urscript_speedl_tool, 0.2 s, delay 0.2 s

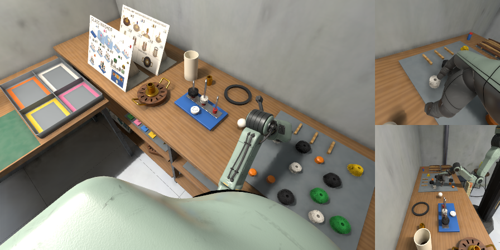R 368 663 423, 5 91 42, 99 1 -15, 46, tips 19 12 148, 20 100 150, 8 53 90, -13 48 79. Base. Camera 767, 0 82 57, 100 0 0

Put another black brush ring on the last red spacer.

speedl(in_tool([-0.067, 0.224, -0.014, 0.02, -0.01, -0.05]), a=5)
rq_move(153)
set_thumb([0.000, 0.000, 0.000])
set_index([0.000, 0.000, 0.000])
set_middle([0.000, 0.000, 0.000])
set_ring([0.000, 0.000, 0.000])
set_base([0.000, 0.000, 0.00])
